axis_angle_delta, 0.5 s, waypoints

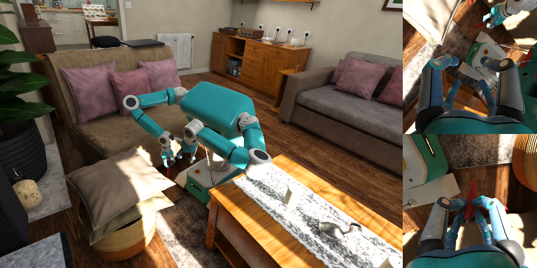R 330 -180 314, -6 7 -100, 47 -88 -9, 15, tips 0 -14 121, 14 0 122, 0 14 122, -14 0 122. L 427 98 613, -18 -38 -90, -11 -91 41, 55, tips 0 34 124, 34 0 123, 0 -34 124, -34 0 123. Base. Camera 1027 737 1271, -63 -58 -52, -70 71 6

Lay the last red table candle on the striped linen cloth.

right position: 2.6 5.8 14.9; rotation: 0.85 0.20 0.48 31.2; gripper: 0.0; thumb: -0.1 2.0 -1.3; index: -2.7 -0.4 -1.8; middle: -0.3 -2.4 -1.6; ring: 2.9 -0.4 -2.1
left position: -1.4 -4.2 -1.3; rotation: -0.19 0.31 0.93 32.3; gripper: 5.4; index: 0.0 0.0 0.0; middle: 0.0 0.0 0.0; ring: 0.0 0.0 0.0
base: 0.0 0.0 0.0
